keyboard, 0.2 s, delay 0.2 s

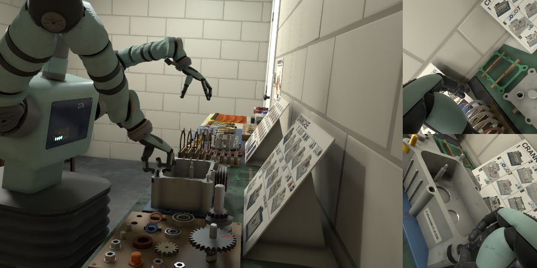R -95 280 902, -1 100 -1, 96 1 28, 9, tips 14 24 90, 15 54 91, 5 37 58. L -16 109 1352, 0 100 0, -99 0 12, 81, tips 13 10 103, 18 -89 104, 3 -90 105. Camera 1241, 1 18 98, 100 -6 0

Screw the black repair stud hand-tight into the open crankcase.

R> d1 r1 w3 q20 l1 x1 middle 0 0 1
